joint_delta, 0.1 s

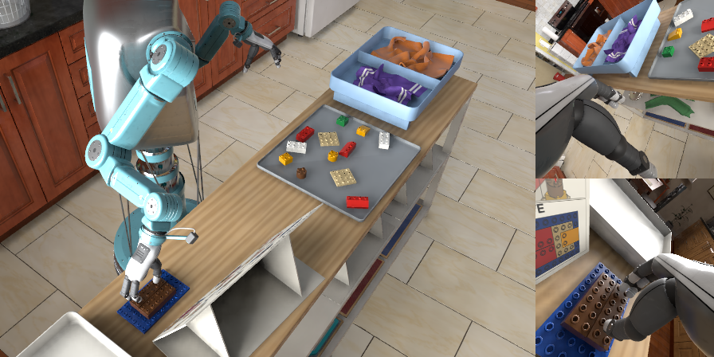R joints -37 1 80 114 8 -94 76, -124 -604 829, 0 0 -100, -83 -56 0, 48, tips 15 16 124, 21 78 125, 5 79 125. L joints 23 -6 -35 131 -19 -115 24, 405 65 950, 0 0 -100, -100 0 0, 96, tips 15 12 123, 21 -106 124, 4 -106 125. Torso joints 310. Base. Camera -106 -1355 1915, 26 66 -71, 94 -33 3

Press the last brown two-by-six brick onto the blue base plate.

R506497493485492517502501t500499500i500501500m500500500 L500499498500499499500500 B500500500
